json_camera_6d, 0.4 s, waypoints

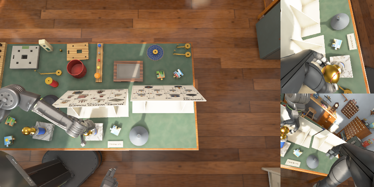R -141 386 860, 1 19 98, 40 -90 17, 72, tips 13 -4 105, 20 81 106, 6 82 105, -8 34 55, -18 33 50. L -298 211 1073, -43 46 77, -69 38 -61, 42, tips 11 -11 104, 20 -66 105, 5 -66 105, -8 -33 50, -18 -33 45. Base. Camera 2115, 0 -20 -98
{"right": {"position": [-0.141, 0.386, 0.860], "rotation": [-0.916, -0.392, 0.082, 0.400, -0.900, 0.175], "gripper": 0.072, "thumb": [0.013, -0.004, 0.105], "index": [0.020, 0.081, 0.106], "middle": [0.006, 0.082, 0.105], "ring": [-0.008, 0.034, 0.055], "little": [-0.018, 0.033, 0.050]}, "left": {"position": [-0.298, 0.211, 1.073], "rotation": [0.574, 0.803, -0.157, -0.694, 0.375, -0.615], "gripper": 0.042, "thumb": [0.011, -0.011, 0.104], "index": [0.020, -0.066, 0.105], "middle": [0.005, -0.066, 0.105], "ring": [-0.008, -0.033, 0.050], "little": [-0.018, -0.033, 0.045]}, "base": [0.000, 0.000, 0.000]}

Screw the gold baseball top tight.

{"right": {"position": [-0.141, 0.386, 0.860], "rotation": [-0.916, -0.392, 0.082, 0.400, -0.900, 0.175], "gripper": 0.072, "thumb": [0.012, -0.003, 0.105], "index": [0.020, 0.081, 0.106], "middle": [0.006, 0.081, 0.105], "ring": [-0.008, 0.034, 0.055], "little": [-0.018, 0.033, 0.050]}, "left": {"position": [-0.297, 0.216, 1.072], "rotation": [-0.459, 0.872, -0.172, -0.753, -0.484, -0.447], "gripper": 0.028, "thumb": [0.014, -0.027, 0.102], "index": [0.020, -0.058, 0.104], "middle": [0.005, -0.058, 0.103], "ring": [-0.009, -0.034, 0.048], "little": [-0.018, -0.034, 0.043]}, "base": [0.000, 0.000, 0.000]}
